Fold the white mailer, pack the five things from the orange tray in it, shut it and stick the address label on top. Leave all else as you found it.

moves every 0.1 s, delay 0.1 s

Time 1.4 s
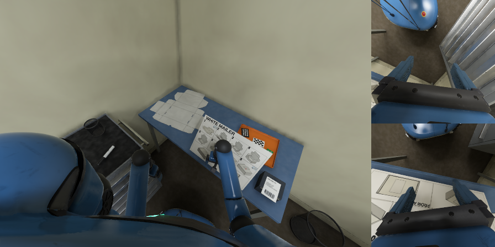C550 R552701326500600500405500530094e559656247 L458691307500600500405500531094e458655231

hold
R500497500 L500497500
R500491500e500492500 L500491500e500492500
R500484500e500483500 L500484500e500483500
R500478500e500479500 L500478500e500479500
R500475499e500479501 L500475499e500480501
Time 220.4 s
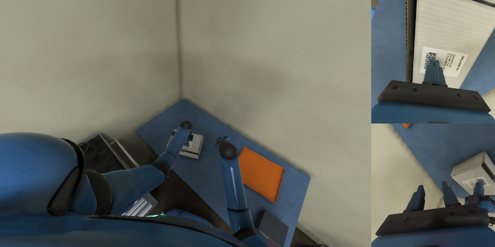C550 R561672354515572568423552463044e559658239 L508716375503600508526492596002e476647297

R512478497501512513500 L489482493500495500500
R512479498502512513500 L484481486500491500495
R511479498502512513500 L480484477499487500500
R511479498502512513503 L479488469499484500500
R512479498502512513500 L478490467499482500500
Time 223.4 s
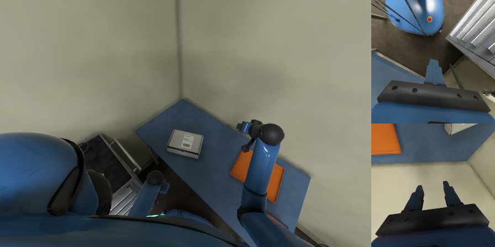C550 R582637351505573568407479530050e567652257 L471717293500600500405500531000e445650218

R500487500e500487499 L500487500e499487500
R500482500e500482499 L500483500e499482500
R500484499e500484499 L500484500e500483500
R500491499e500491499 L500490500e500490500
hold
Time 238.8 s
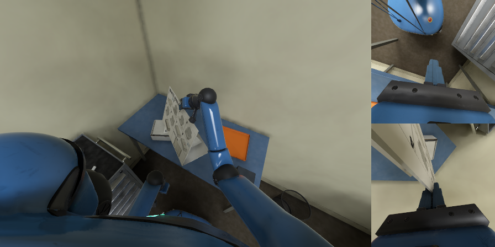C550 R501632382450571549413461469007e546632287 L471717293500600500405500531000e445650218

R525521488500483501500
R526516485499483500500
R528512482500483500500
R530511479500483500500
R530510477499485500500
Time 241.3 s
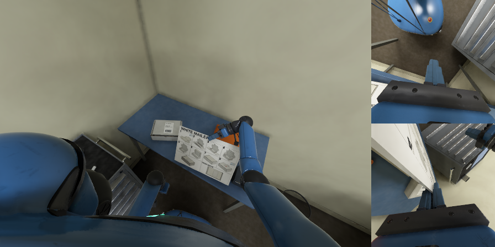C550 R543676361424565499453444431007e572636282 L471717293500600500405500531000e445650218

R493497503499502500500
R492497504500502501500
R494499504501501501500
R499502503502500500500
R505506501502498500500
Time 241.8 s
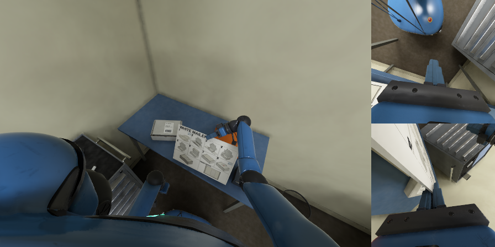C550 R540676362424565501452444432007e571636282 L471717293500600500405500531000e445650218

R508508500502498500500
R508507500502498499500
R506507500502498498500
R505506500502498499500
R505505500502499499500
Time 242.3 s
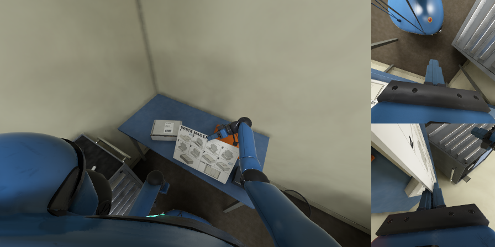C550 R543680363424565501454448428007e572635284 L471717293500600500405500531000e445650219

R504504500501499499500
R503503499
hold
hold
R500499500
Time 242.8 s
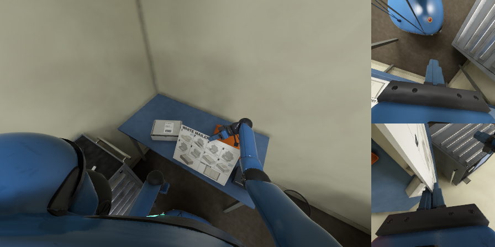C550 R545682363424565501455450426007e573635284 L471717293500600500405500531000e445650219

R499499500501499500539
hold
R500500500500500500500
hold
hold
hold
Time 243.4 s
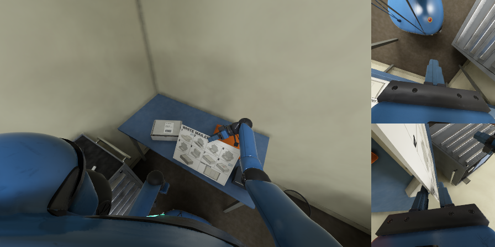C550 R545682363424565501456450426035e573635284 L471717293500600500405500531000e445650219

R500499500
R503495500
R508490502
R514484504
R518479504499501499500
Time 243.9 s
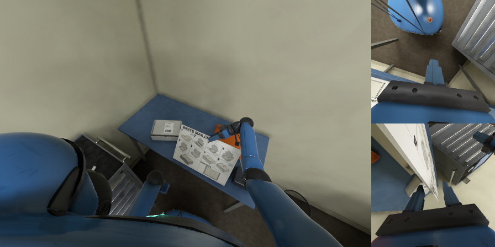C550 R547680364424565501456450426046e574634285 L471717293500600500405500531000e445650219

R519479503499505498500
R519482503499509496500
R518485502499513494500
R518487501499515492500
R518488500499516492500
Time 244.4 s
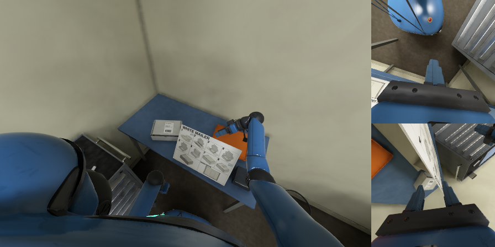C550 R557669365429570510443452433046e577635282 L471717293500600500405500531000e445650219

R518488501499516492500
R518489501499516492500
R519489501499516493500
R519491500498516495500
R519492499497517496500
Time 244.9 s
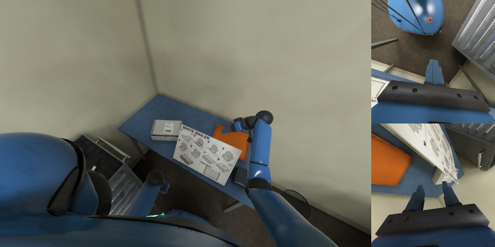C550 R568663366447580528419462456046e577641276 L471717293500600500405500531000e445650219

R519492498497517497500
R519492498497517497500
R519492499497518497500
R519492499498517497500
R519492499498517496500
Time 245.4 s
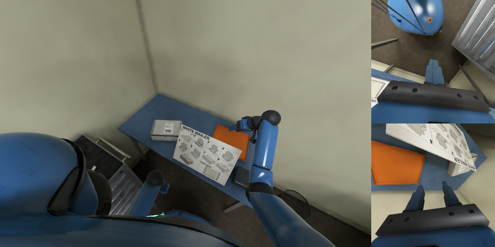C550 R579658365464585539407466488046e577642273 L471717293500600500405500531000e445650219

R519492499497517496500
R519492498497517497500
R518492498497517497500
R514494499498513497500
R509496500499508498500
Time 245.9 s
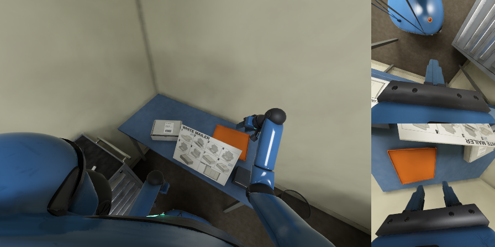C550 R589654364483589543406472522046e577642273 L471717293500600500405500531000e445650219

R504498500
hold
R500499500500500500500
hold
L500500500500500500540
L500500500500500500540
L500500500500500500540
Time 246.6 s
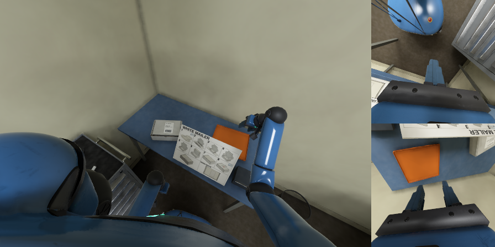C550 R592653364488589543408474529046e577642274 L471717293500600500405500531000e445650219

L500499500500500500540
L500499500500500500536
hold
hold
hold
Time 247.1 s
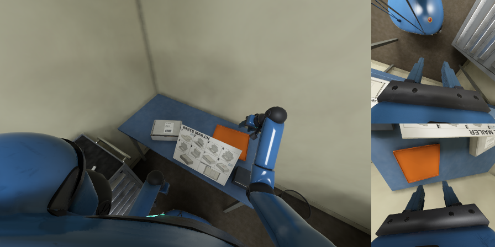C550 R592653364488589543408474529046e577642274 L471717293500600500405500531046e445650219

hold
hold
hold
hold
hold
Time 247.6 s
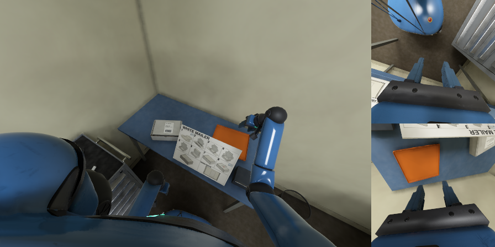C550 R592653364488589543408474529046e577642274 L471717293500600500405500531046e445650219

hold
hold
hold
hold
hold
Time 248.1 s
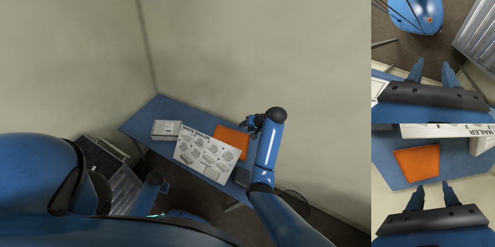C550 R592653364488589543408474529046e577642274 L471717293500600500405500531046e445650219

done
